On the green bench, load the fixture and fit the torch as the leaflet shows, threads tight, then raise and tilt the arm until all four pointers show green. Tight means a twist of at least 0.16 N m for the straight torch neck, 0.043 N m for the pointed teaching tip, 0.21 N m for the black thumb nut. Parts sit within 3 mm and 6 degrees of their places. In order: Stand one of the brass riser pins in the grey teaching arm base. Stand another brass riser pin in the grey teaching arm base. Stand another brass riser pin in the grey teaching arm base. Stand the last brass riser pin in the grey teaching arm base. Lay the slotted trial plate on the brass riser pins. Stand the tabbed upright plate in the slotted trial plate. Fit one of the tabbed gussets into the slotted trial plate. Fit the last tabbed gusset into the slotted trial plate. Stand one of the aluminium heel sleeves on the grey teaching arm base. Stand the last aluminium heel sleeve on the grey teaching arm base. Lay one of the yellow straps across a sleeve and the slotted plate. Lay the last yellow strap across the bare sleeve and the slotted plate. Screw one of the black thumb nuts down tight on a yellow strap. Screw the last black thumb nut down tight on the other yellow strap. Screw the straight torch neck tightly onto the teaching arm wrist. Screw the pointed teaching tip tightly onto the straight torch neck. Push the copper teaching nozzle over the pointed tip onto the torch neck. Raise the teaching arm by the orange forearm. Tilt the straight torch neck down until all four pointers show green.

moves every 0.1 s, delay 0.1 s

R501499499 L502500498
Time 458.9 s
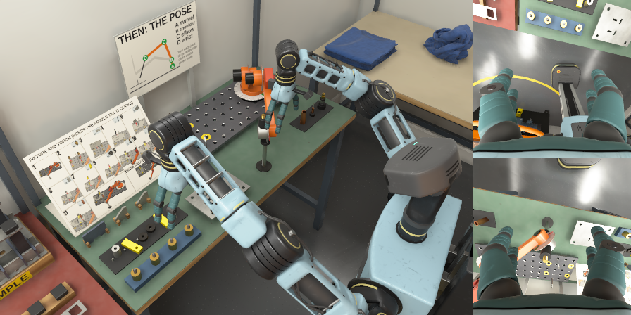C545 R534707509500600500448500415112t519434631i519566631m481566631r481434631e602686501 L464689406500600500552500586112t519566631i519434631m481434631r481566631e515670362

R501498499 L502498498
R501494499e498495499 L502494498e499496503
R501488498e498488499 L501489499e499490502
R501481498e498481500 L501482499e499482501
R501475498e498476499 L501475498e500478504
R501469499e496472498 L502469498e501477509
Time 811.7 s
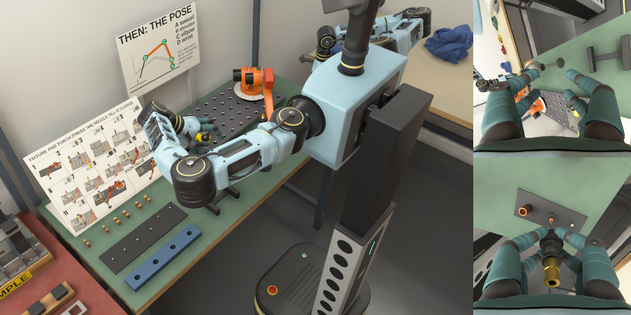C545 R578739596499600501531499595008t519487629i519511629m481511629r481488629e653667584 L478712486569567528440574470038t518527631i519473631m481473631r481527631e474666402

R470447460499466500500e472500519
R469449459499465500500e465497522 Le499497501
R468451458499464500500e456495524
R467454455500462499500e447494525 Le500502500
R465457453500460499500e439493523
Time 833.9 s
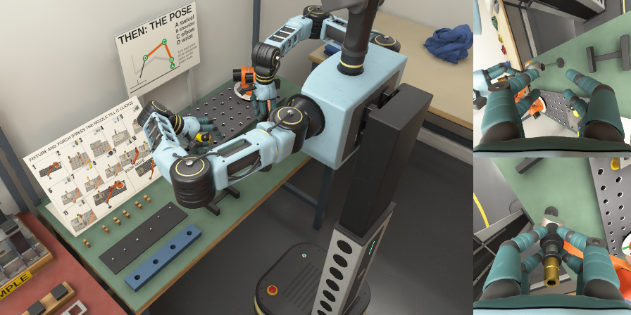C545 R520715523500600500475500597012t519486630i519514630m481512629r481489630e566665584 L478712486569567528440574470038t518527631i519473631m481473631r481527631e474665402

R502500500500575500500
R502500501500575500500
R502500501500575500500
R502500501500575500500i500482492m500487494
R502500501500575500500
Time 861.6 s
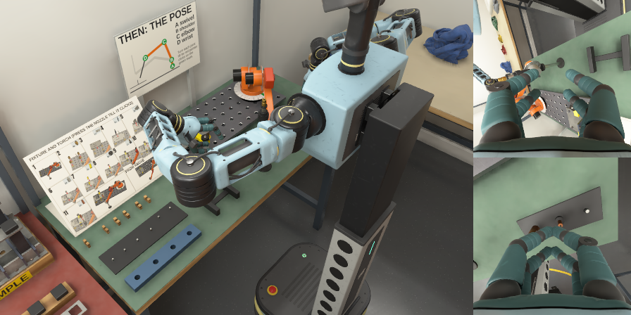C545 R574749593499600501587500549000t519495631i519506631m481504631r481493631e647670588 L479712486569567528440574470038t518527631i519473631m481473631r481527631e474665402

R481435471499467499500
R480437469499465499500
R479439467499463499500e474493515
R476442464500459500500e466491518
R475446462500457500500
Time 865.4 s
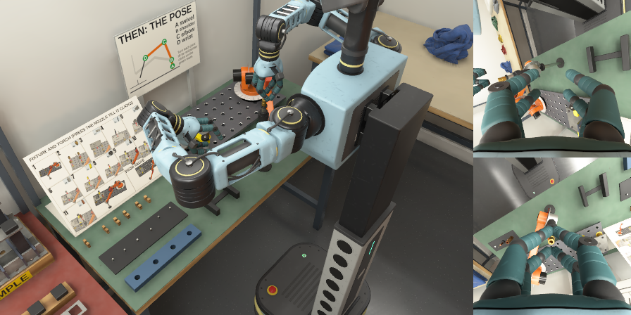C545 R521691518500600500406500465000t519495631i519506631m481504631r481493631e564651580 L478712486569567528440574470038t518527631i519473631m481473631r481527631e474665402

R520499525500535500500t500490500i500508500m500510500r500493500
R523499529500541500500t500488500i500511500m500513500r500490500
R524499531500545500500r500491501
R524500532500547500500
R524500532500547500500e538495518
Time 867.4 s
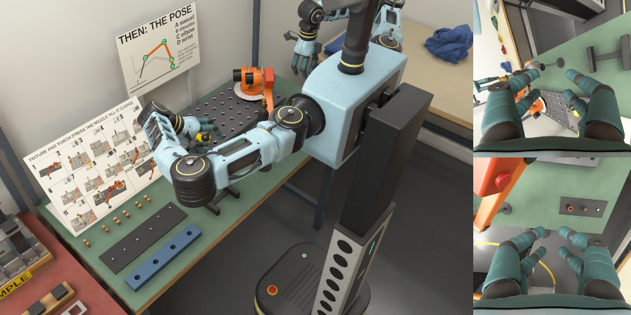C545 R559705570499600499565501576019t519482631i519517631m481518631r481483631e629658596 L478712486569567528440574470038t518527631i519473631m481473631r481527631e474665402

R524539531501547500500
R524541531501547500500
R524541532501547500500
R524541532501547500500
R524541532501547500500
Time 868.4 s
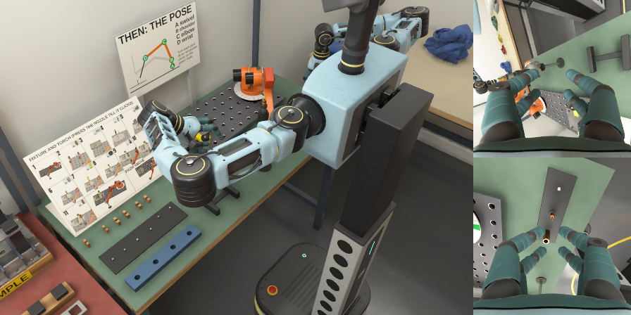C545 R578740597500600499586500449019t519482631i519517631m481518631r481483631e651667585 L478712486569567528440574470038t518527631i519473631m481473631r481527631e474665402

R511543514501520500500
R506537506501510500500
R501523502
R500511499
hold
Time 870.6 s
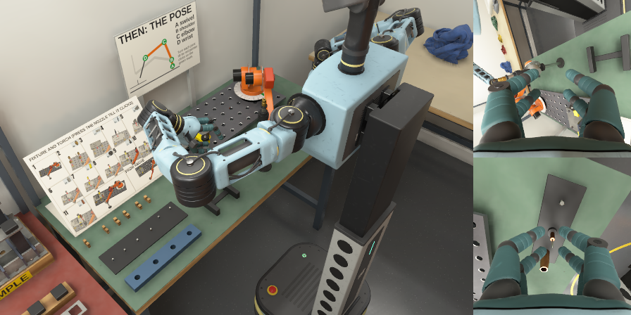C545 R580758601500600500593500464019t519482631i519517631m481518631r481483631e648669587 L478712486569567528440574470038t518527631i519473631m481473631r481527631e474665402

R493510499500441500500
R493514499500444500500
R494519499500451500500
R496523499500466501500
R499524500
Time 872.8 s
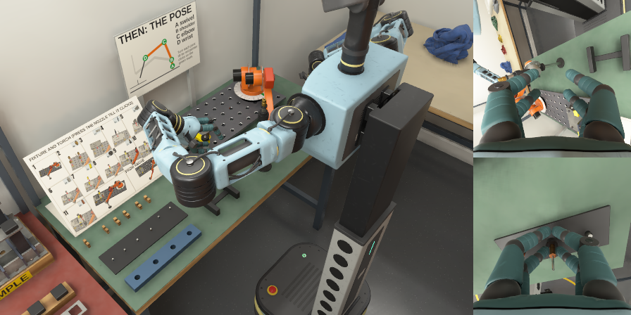C545 R576770601500600500586500551000t519492631i519507631m481513632r481488631e640674591 L478712486569567528440574470038t518527631i519473631m481473631r481527631e474665402

R500484498500499500500t500503498i500495497m500492497r500507497
R498468496500497500500t500505497i500491495m500488496r500511496
R493451488500489500500i500490496m500489496r500511496
R488441480500481500500i500491496
R484436474500474500500
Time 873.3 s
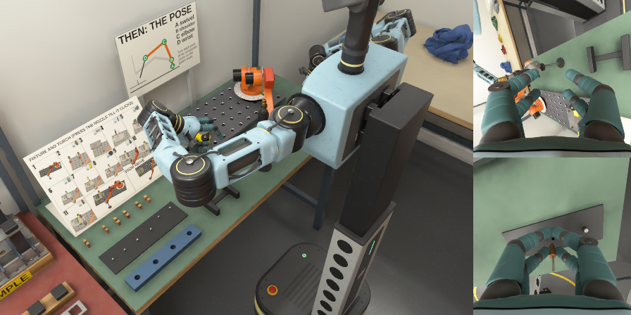C545 R575761600500600500584500555000t519493630i519505630m481511631r481489631e643672590 L478712486569567528440574470038t518527631i519473631m481473631r481527631e474665402

R482434471500471500500
R481434470500470499500
R481435469499469499500e487488508 Le500501501
R480437467499466499500
R478438464499464499500m500490496
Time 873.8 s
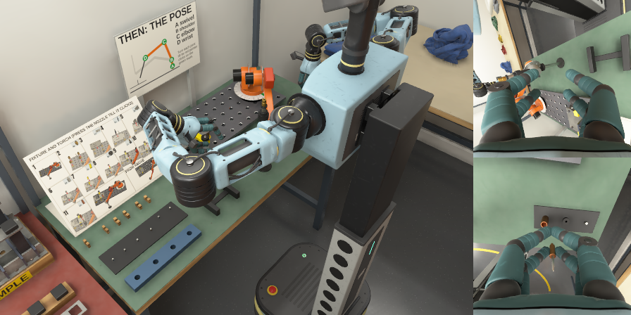C545 R567733589499600501556500583000t519493630i519505630m481511631r481489631e644667590 L478712486569567528440574470038t518527631i519473631m481473631r481527631e474665402

R476442460500460499500
R474446458500457499500
R472454455499455499500
R471460454499454499500e446481513
R471467454499454500500e445481509
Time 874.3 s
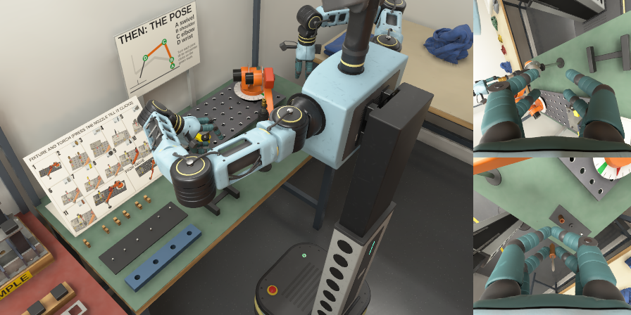C545 R557709573500600501501499600000t519493630i519505630m481511631r481489631e629661596 L478712486569567528440574470038t518527631i519473631m481473631r481527631e474665402

R471472454499453500500e443482505
R472478453499453500500e441484500
R472481453499453500500
R472484453499454500500
R471484453499454500500
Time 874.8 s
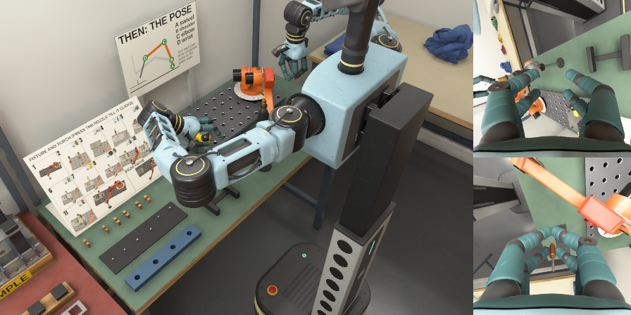C545 R544698553500600501438499578000t519493630i519505630m481511631r481489631e605654598 L478712486569567528440574470038t518527631i519473631m481473631r481527631e474665402

R471485454499453500500
R471485454499453500500
R472485454499453500500
R472485453499454501500e450493472
R473486454499455501500e454492469
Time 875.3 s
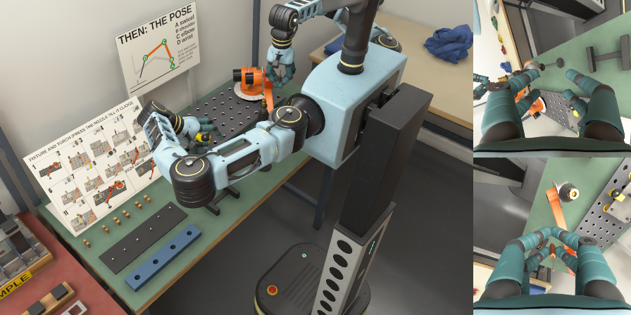C545 R531691534501600501402501521000t519493630i519505630m481511631r481489631e580650591 L478712486569567528440574470038t518527631i519473631m481473631r481527631e474665402

R475489458499458501500
R482500469499468501500
R489511480499480501500
R496513491499490501500
hold
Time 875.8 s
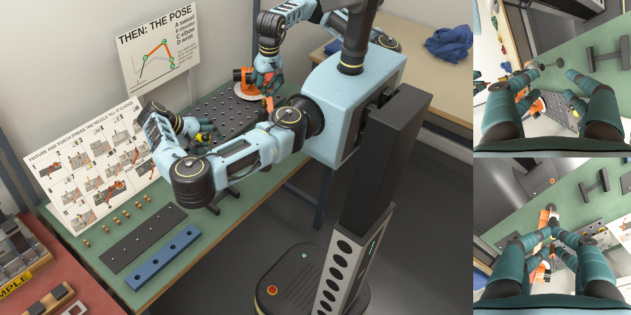C545 R521689519501600500405501468000t519493630i519505630m481511631r481489631e564649580 L478712486569567528440574470038t518527631i519473631m481473631r481527631e474665402

R502502499
hold
hold
hold
hold
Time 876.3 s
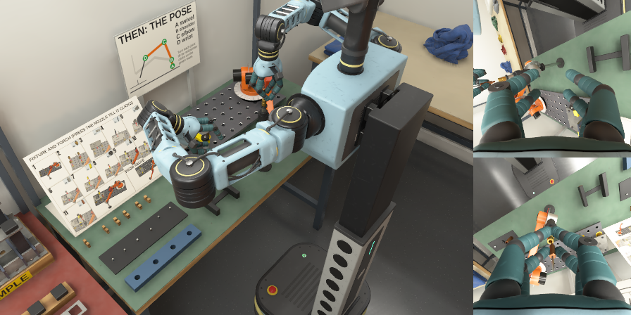C545 R521691518500600500406500465000t519493630i519505630m481511631r481489631e564650580 L478712486569567528440574470038t518527631i519473631m481473631r481527631e474665402

hold
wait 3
R503500501
hold
hold
hold
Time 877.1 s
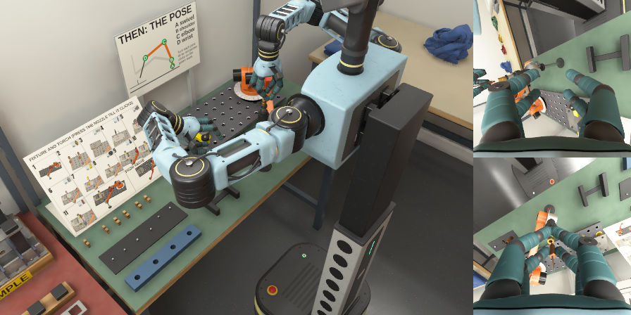C545 R521691518500600500406500465000t519493630i519505630m481511631r481489631e564650580 L478712486569567528440574470038t518527631i519473631m481473631r481527631e474666402

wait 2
R503501501499500500500
R504503502497500500500
R504505503496500500500
R503504503
R502503501
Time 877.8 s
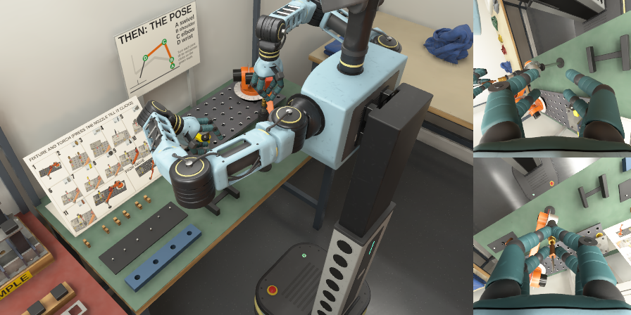C545 R522692518500600497406499465000t519493630i519505630m481511631r481489631e565652581 L478712486569567528440574470038t518527631i519473631m481473631r481527631e474666402

R502504500
R502505499
R502506500
R502504500
hold
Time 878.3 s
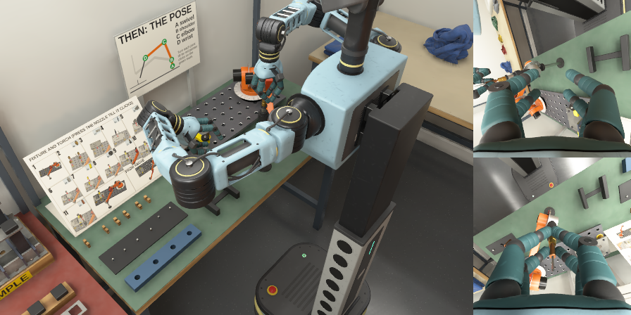C545 R522695519500600496406499465000t519493630i519505630m481511631r481490631e566653582 L478712486569567528440574470038t518527631i519473631m481473631r481527631e474666402

R502501501
R502500501
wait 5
R498500500500525500500
R494500500500549500500
R491500501500568500500
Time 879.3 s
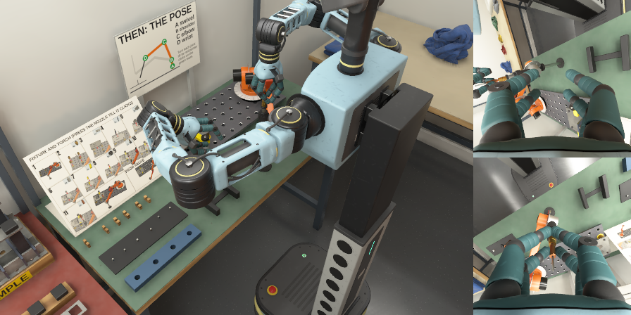C545 R522695518500600496405499470000t519493630i519505630m481511631r481490631e566653582 L478712486569567528440574470038t518527631i519473631m481473631r481527631e474665402

R490500503499574501500
R490500507500576501500
R491500509500576501500e503483497
R493500511500576501500e504484498
R495500512500576501500e505484498
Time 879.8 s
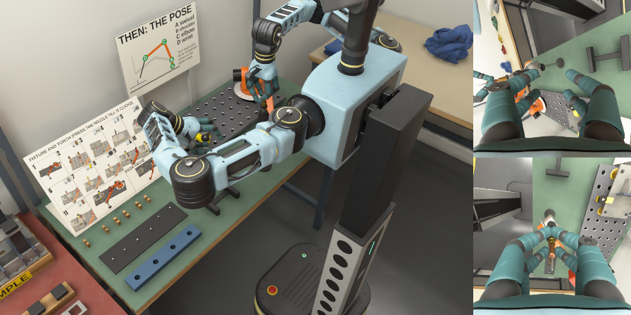C545 R517695519497600498426499567000t519493630i519505630m481510631r481489631e566648581 L478712486569567528440574470038t518527631i519473631m481473631r481527631e474665402

R498500513500576501500
R501500514501576501500
R503499513501576501500
R506500513501576501500
R508500512501576501500
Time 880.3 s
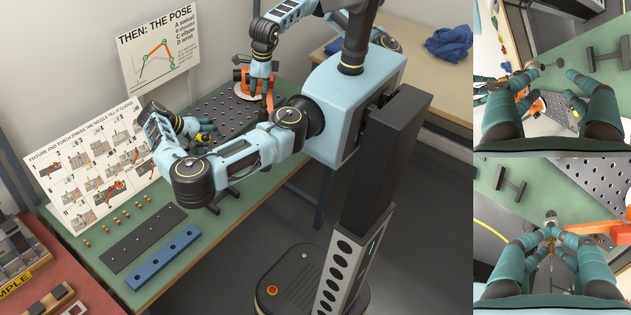C545 R516695524497600503527498596000t519493630i519505630m481509630r481488631e568642580 L478712486569567528440574470038t518527631i519473631m481473631r481527631e474666402

R510500510501576501500e509483498
R512500508501576500500e509481497
R513500506501576500500
R514500504500576500500
R514500501500576500500
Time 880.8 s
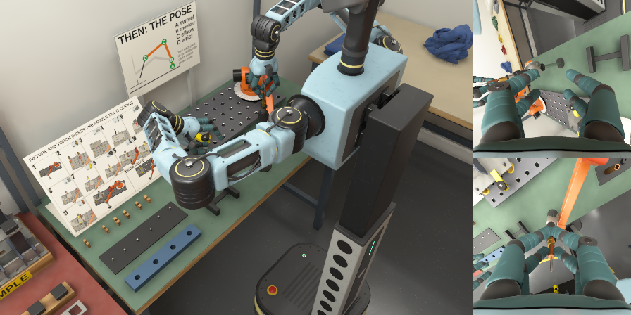C545 R519695527501600505598498518000t519493630i519505630m481509631r481488631e572635580 L478712486569567528440574470038t518527631i519473631m481473631r481527631e474665402

R513500498500576500500
R512500495501576500500e507479490
R510500492501576500500e506478487
R508499490500575500500e507477486
R505500488500576500500
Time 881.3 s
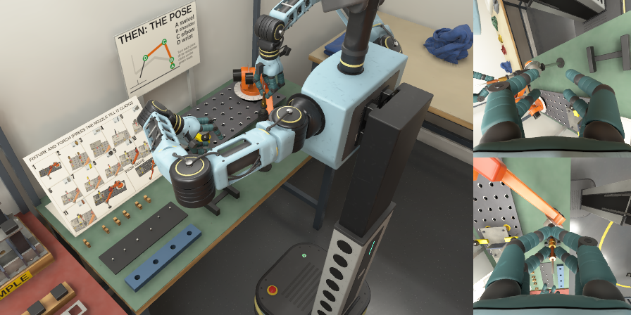C545 R524695526505600502560499420000t519493630i519505630m481510631r481491631e576627577 L478712486569567528440574470038t518527631i519473631m481473631r481527631e474665402

R502500489500572500500
R501500492500552500500
hold
hold
Rr500504498
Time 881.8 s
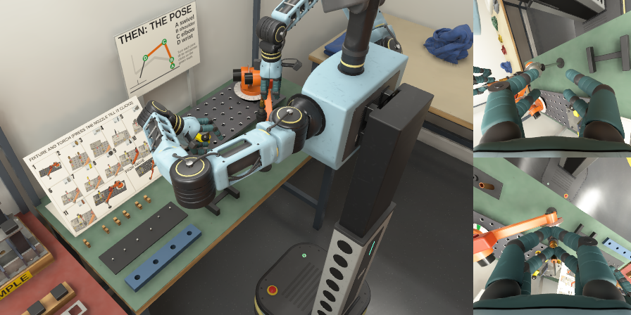C545 R525695522505600498477499403000t519493630i519505630m481509630r481495629e578620572 L478712486569567528440574470038t518527631i519473631m481473631r481527631e474665402

hold
hold
R501500501
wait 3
R501499501500499500500i500493497m500493497r500503499
R500499502500498500500t500499499i500499498m500498498r500498500
R500499502500495501500t500493501i500508500m500504500r500491502
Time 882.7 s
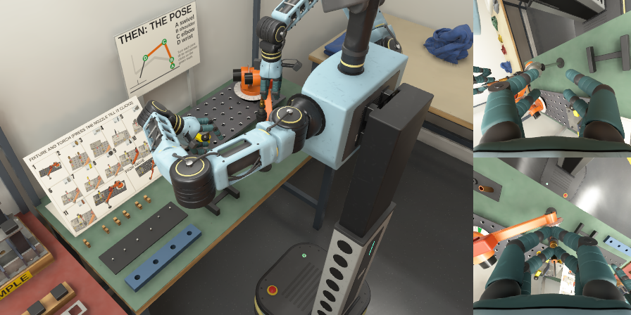C545 R525695522505600498476499403000t519493630i519505630m481509630r481496629e578619572 L478712486569567528440574470038t518527631i519473631m481473631r481527631e474665402

R501499503500490501500t500490501i500512501m500507501r500488502
R501499506501471503500m500507501r500489502
R501499509501450505500m500506501
R499499510501434504500m500503500
R498499511500428503500m500501500
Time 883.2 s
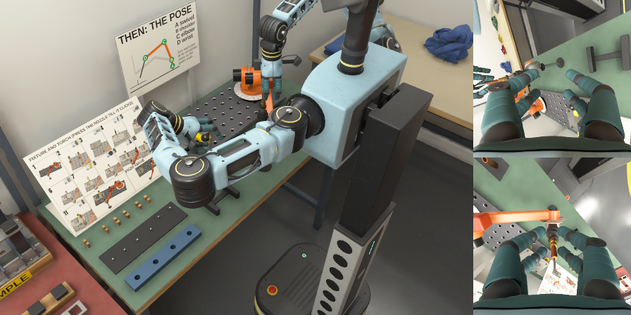C545 R525695524502600500515499401017t519483631i519516631m481517631r481484631e579622574 L478712486569567528440574470038t518527631i519473631m481473631r481527631e474665402

R495500510500426501500
R493500509500426500500m500499500
R491500506500426500500e490520507
R491500503500426500500
R490500500500426500500
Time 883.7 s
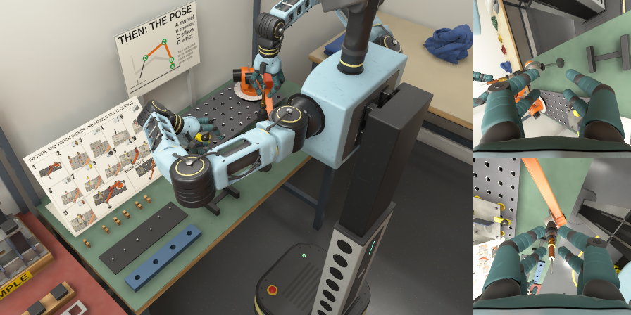C545 R521695528501600500595499468018t519483631i519517631m481517631r481483631e576632581 L478712486569567528440574470038t518527631i519473631m481473631r481527631e474665402

R491500498500426500500
R491500497500426500500
R492500495500426501500
R494500492500426501500e487514497
R496500490500426500500e488512496
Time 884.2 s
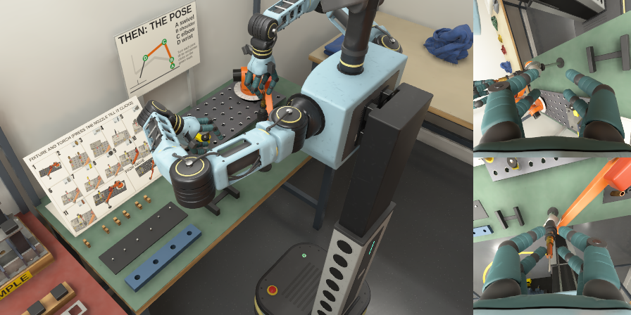C545 R517695527501600501572499569018t519483631i519517631m481517631r481483631e571640581 L478712486569567528440574470038t518527631i519473631m481473631r481527631e474665402

R498500489500426500500e488511495
R500500488499426500500
R502499489499426500500
R505500489499426500500
R507500490500426500500
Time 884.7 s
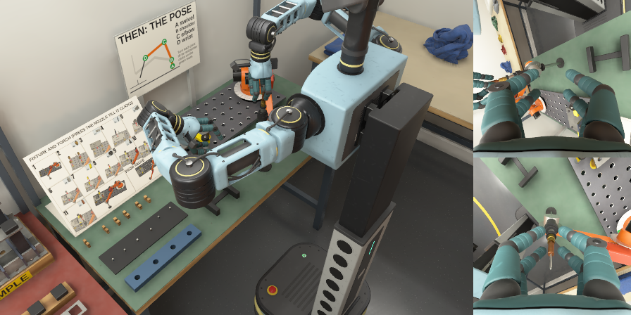C545 R516695522500600500472500596018t519483631i519517631m481517631r481483631e566645580 L478712486569567528440574470038t518527631i519473631m481473631r481527631e474665402

R509500491500426500500
R511500493500426500500
R512499496500426500500
R513500498500426499500e500510503
R513500500500430499500e502508504
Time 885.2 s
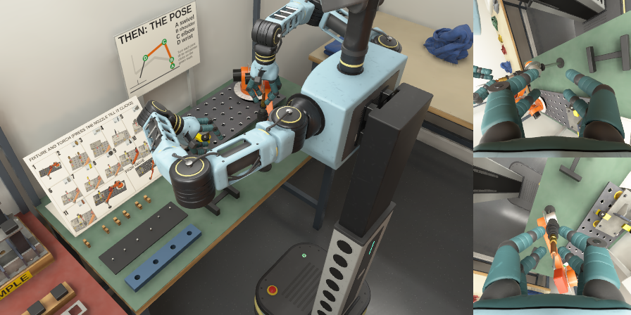C545 R519695519500600501402500519018t519483631i519517631m481517631r481483631e564650580 L478712486569567528440574470038t518527631i519473631m481473631r481527631e474665402

R510500501500450499500
R506499501500473500500
R503499500
hold
hold
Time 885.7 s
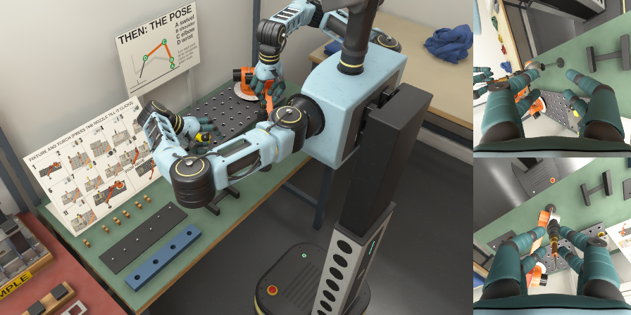C545 R522695519500600500407500464018t519483631i519517631m481517631r481483631e564653581 L478712486569567528440574470038t518527631i519473631m481473631r481527631e474666402

hold
R502500500500501500500t500505500i500494500m500495500r500505500
hold
R502500500500501500500t500505500m500495500r500505500
R502500500500501500500t500505500i500494500m500501500r500505500
Rt500505500i500494500r500505500
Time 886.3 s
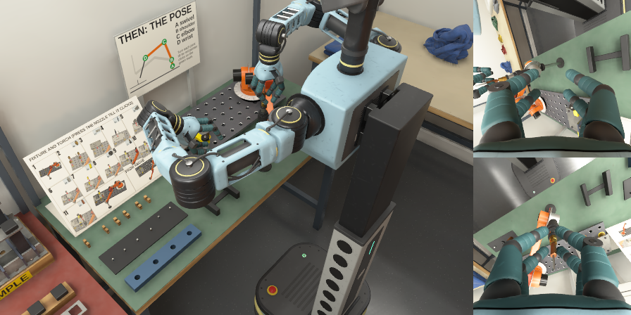C545 R522695519500600501406500465008t519488631i519512631m481514632r481487631e564653581 L478712486569567528440574470038t518527631i519473631m481473631r481527631e474666402

R502500501500501500500t500505500i500494500r500505500
R501499501500502500500t500505500i500495500r500505500
R500499500500507500500t500501499i500498499m500497499r500502499
R497500499500526500500t500503498i500494497m500492497r500506497
R493500499500549500500t500506496i500489494m500487495r500510494
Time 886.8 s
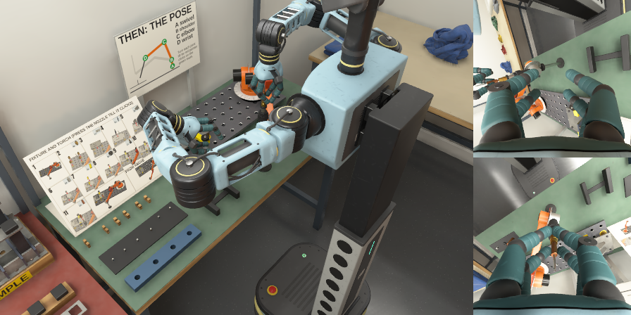C545 R522695519500600501404500471000t519493631i519507632m481515631r481491631e564652581 L478712486569567528440574470038t518527631i519473631m481473631r481527631e474666402

R491500500500566501500t500508496i500487493m500486494r500513493
R490500502500573501500i500488494m500487495r500512494
R491500505500574501500
R492499508500574501500
R494499510500574501500
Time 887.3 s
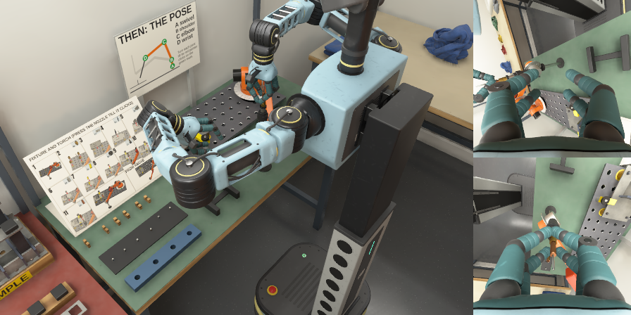C545 R517695519501600500421500561000t519494630i519505630m481512630r481492631e564649579 L478712486569567528440574470038t518527631i519473631m481473631r481527631e474666402

R496499512500575501500e507486501
R499500513500575501500m500490496e509485502
R501500513501575501500
R503500513501575500500
R506499513501574500500
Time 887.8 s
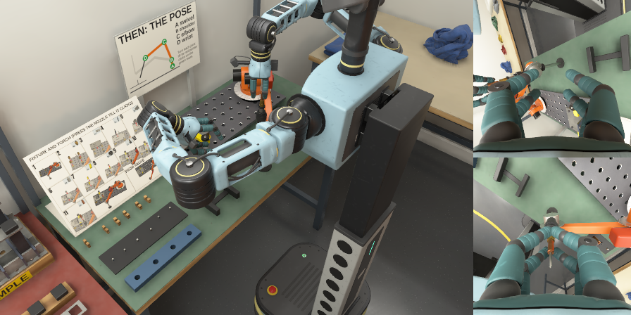C545 R516695524500600500519500598000t519494630i519505630m481505628r481491631e567644580 L478712486569567528440574470038t518527631i519473631m481473631r481527631e474665402

R507499512500574500500
R510500512500574501500e514484503
R511500510500575501500e514482501
R513500508501575500500e513480499
R513501507501575499500r500512495e512481497
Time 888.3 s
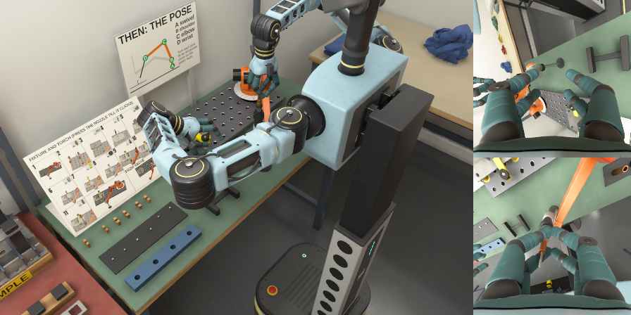C545 R519695526499600500596501528000t519494630i519505630m481504628r481492630e573638582 L478712485569567528440574470038t518527631i519473631m481473631r481527631e474665403

R513502507500576499500
R512503507500576500500
R511502505500576500500
R509502501500575500500r500504498
R508501494499575500500
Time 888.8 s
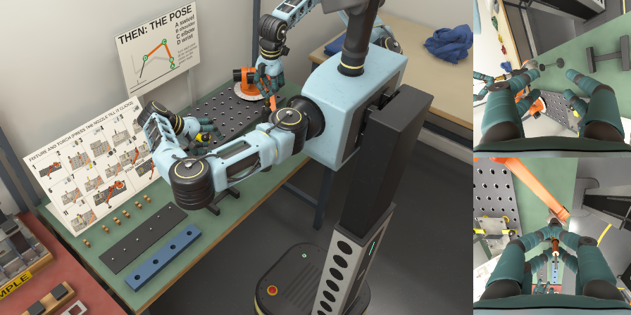C545 R523695526500600500568501427000t519494630i519505630m481510630r481500627e578630580 L478712486569567528440574470038t518527631i519473631m481473631r481527631e474666403

R506500489500575500500e502474480
R505499486500571500500
R503499490500551500500
hold
Rm500491496
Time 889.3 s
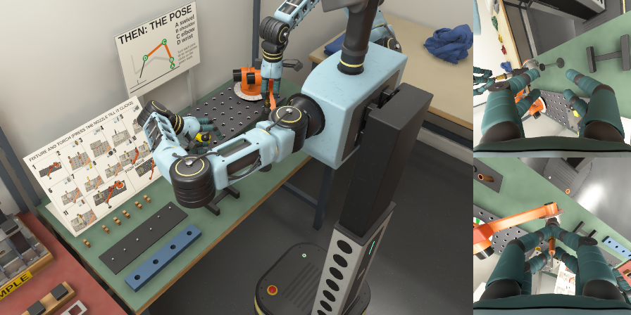C545 R525695522500600501479501402000t519494630i519505630m481509630r481497628e579620573 L478712486569567528440574470038t518527631i519473631m481473631r481527631e474665402

hold
hold
R503499499500500500500
hold
hold
